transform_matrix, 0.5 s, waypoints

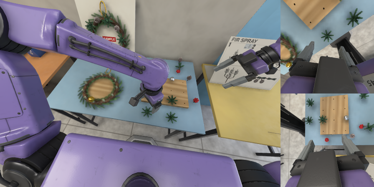R 458 -330 235, -6 57 -82, 99 11 0, 94. L 317 -7 155, 0 0 -100, -78 -63 0, 84. Base. Camera 117 9 570, 51 7 -86, 13 -99 0
right matrix: -0.090 0.994 -0.065 0.458 0.814 0.111 0.571 -0.330 0.574 -0.001 -0.819 0.235; gripper: 0.094
left matrix: 0.629 -0.778 -0.004 0.317 -0.777 -0.629 0.004 -0.007 -0.006 0.001 -1.000 0.155; gripper: 0.084
base: 0.000 0.000 0.000

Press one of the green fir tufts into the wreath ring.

right matrix: -0.090 0.994 -0.065 0.458 0.814 0.111 0.571 -0.330 0.575 -0.002 -0.818 0.235
left matrix: 0.629 -0.778 -0.004 0.315 -0.778 -0.629 0.003 -0.005 -0.005 0.001 -1.000 0.087
